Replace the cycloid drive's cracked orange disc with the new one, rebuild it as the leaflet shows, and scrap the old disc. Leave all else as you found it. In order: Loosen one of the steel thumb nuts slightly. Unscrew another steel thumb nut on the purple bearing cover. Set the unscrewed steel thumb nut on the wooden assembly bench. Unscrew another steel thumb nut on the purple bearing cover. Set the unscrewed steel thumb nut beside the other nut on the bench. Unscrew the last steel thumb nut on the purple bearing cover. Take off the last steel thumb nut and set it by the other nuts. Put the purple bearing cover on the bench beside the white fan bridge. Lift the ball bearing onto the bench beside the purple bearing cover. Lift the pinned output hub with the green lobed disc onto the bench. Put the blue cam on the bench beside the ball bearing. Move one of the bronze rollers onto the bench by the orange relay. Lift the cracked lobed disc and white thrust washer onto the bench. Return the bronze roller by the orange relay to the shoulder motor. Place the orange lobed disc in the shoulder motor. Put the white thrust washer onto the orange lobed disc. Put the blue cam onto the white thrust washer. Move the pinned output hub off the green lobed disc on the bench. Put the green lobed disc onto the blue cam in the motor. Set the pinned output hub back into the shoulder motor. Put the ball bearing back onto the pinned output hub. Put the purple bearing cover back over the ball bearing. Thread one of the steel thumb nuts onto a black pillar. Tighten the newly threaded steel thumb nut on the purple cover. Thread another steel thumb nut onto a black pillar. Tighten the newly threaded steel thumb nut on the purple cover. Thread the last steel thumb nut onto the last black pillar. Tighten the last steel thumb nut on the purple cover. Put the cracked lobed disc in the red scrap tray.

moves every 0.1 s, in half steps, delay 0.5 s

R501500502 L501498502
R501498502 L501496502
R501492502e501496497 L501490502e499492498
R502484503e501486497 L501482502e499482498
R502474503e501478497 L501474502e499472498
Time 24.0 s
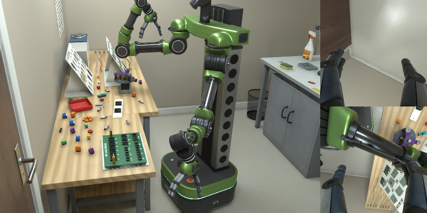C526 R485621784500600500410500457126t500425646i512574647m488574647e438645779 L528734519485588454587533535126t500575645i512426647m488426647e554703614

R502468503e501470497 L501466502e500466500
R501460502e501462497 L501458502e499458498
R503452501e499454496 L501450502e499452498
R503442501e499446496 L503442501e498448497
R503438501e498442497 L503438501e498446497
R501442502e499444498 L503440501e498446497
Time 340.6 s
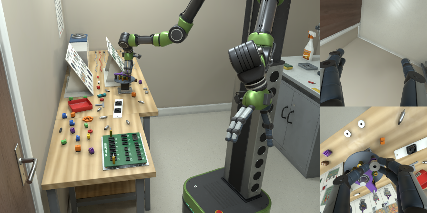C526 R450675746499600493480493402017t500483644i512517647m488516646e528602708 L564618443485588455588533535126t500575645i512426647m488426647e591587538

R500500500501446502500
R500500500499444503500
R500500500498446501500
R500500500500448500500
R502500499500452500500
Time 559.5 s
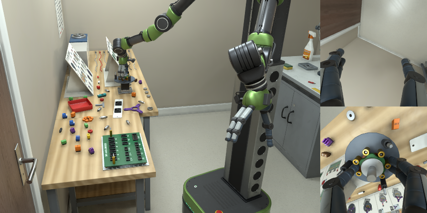C526 R440684756501600502475502403065t500458646i512540647m488541647e508587715 L564618443485588455588533535126t500575645i512426647m488426647e591587538

Rt500505500
Rt500505500
Rt500506500
hold
Rt500506499
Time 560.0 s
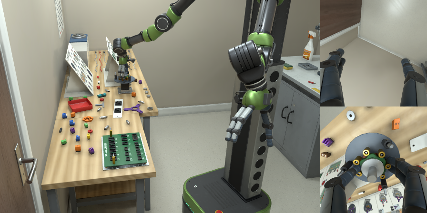C526 R440684756501600501474502403058t500465646i512538647m488541647e508587715 L564617443485588455588533535126t500575645i512426647m488426647e591587538

Rt500507499
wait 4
Rt500503499i500499500m500499500
Rt500507498i500496499m500496499
Rt500511497i500493499m500493499
Rt500514497i500492499m500491499
hold
Rt500514497i500493499
hold
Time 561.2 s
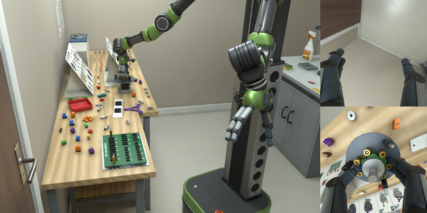C526 R440684756501600502474502403057t500466646i512538647m488541647e507587716 L564617443485588454588533535126t500575645i512426647m488426647e591587538

Rt500512497i500493499m500493499
hold
hold
hold
hold
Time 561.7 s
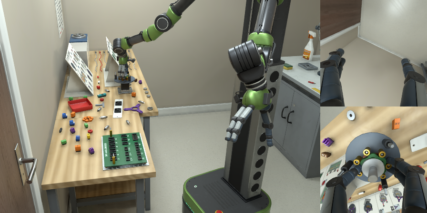C526 R440684756501600501474502403048t500470645i512534646m488537646e507587715 L564617443485588454588533535126t500575645i512426647m488426647e591587538

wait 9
R502496499
hold
R503494501
hold
hold
hold
hold
hold
hold
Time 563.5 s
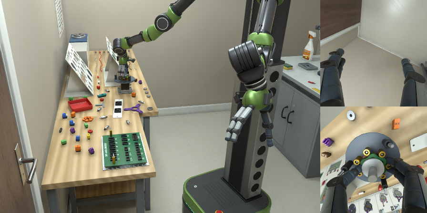C526 R440684756501600501474502403047t500471645i512533646m488537646e508587716 L564617443485588454588533535126t500575645i512426647m488426647e591587538

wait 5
R502496499
R502494499
hold
R502494499
hold
hold
hold
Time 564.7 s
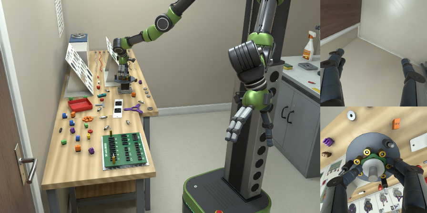C526 R440684756501600501474502403046t500472645i512533646m488537646e508587715 L564617443485588454588533535126t500575645i512426647m488426647e591587538

hold
hold
hold
hold
hold
hold
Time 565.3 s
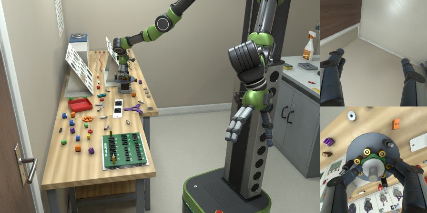C526 R440683756501600501474502403046t500472645i512533646m488537646e508587715 L564617443485588454588533535126t500575645i512426647m488426647e591587538

R502496499
R502494499
hold
R502494499
R502494499
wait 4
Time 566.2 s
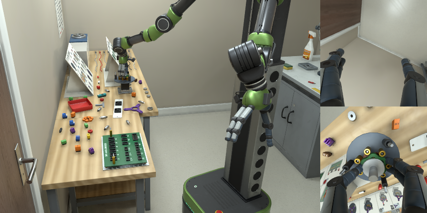C526 R440683756501600501474502403046t500472645i512532646m488537646e509588715 L564617443485588454588533535126t500575645i512426647m488426647e591587538

hold
hold
hold
hold
hold
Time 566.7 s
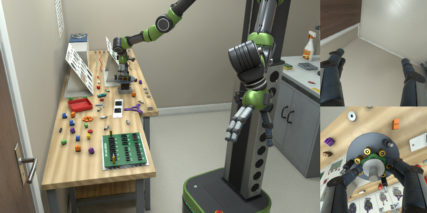C526 R440683756501600501474502403046t500472645i512532646m488537646e509588715 L564617443485588454588533535126t500575645i512426647m488426647e591587538

hold
hold
hold
hold
hold
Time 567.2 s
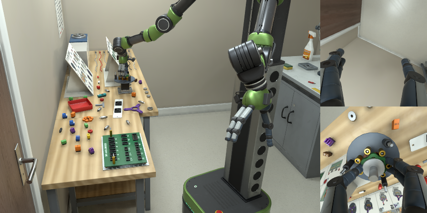C526 R440683756501600501474502403046t500472645i512532646m488536646e509588715 L564617443485588454588533535126t500575645i512426647m488426647e591587538

hold
hold
hold
hold
hold
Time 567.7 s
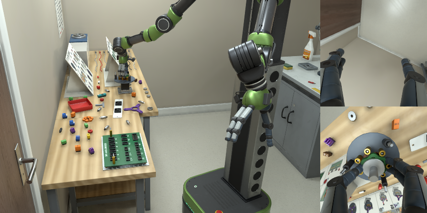C526 R440683756501600501474502403046t500472645i512532646m488536646e509588715 L564617443485588454588533535126t500575645i512426647m488426647e591587538

hold
hold
hold
hold
hold
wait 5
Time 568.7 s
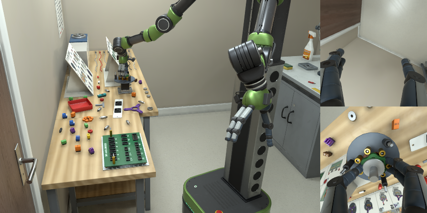C526 R440683756501600501474502403045t500472645i512532646m488536646e509588715 L564617443485588454588533535126t500575645i512426647m488426647e591587538

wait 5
Rt500511498i500493500m500492500
hold
R503494501m500493499
hold
R503492501
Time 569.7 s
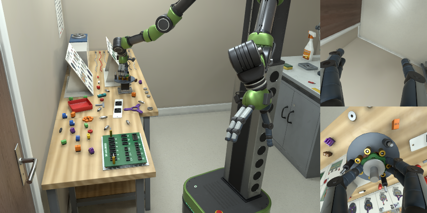C526 R440683757501600501474502403045t500472644i512532646m488536646e509588715 L564617443485588454588533535126t500575645i512426647m488426647e591587538

R503492501
hold
hold
hold
hold
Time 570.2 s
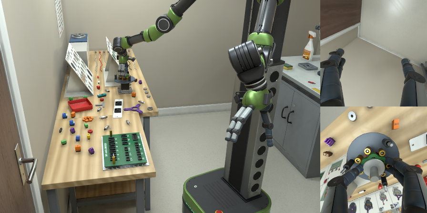C526 R440682757501600501474502403045t500472645i512532647m488536647e509588715 L564617443485588455588533535126t500575645i512426647m488426647e591587538

hold
hold
hold
hold
hold
